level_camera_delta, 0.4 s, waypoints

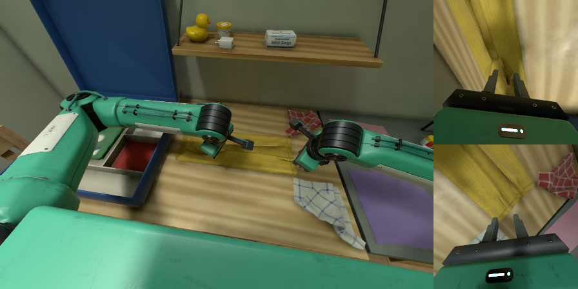R 284 464 308, 7 92 40, 62 -35 70, 35. L 8 454 346, 6 93 37, -55 34 -76, 35. Base. Head 9 52. Camera 560, 0 79 62, 100 0 0

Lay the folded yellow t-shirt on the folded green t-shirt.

R502507487498539517500 L599503559493540515500 B500500500 E499500
